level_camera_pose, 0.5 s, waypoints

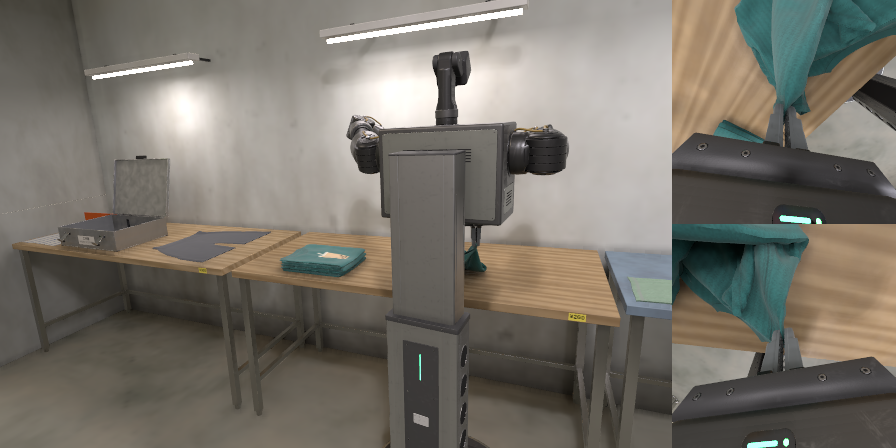R 516 477 1603, 0 100 0, 100 0 -8, 4. L 316 396 1783, -1 100 0, -5 0 -100, 5. Base. Camera 646, -1 23 97, 100 6 0
R629619651500600500600500492004 L579599696499600500495500400005 B500500500

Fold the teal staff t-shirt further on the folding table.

R637599645501600500598499519006 L572586697501600500480500402000
